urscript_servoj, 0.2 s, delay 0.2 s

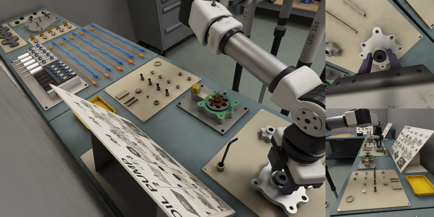R joints -8 99 -100 82 -80 81 -61, 630 440 48, 0 0 -100, 50 87 0, 43. Torso joints 579. Base. Camera 923 521 527, -28 -65 -71, -85 51 -13
servoj([-0.1414, 1.7241, -1.7515, 1.4373, -1.3932, 1.4156, -1.0684])
rq_move(156)
set_torso([0.579])
set_base([0.000, 0.000, 0.0000])

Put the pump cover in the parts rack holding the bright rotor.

servoj([-0.1378, 1.7170, -1.7566, 1.4428, -1.4006, 1.4070, -1.0664])
rq_move(179)
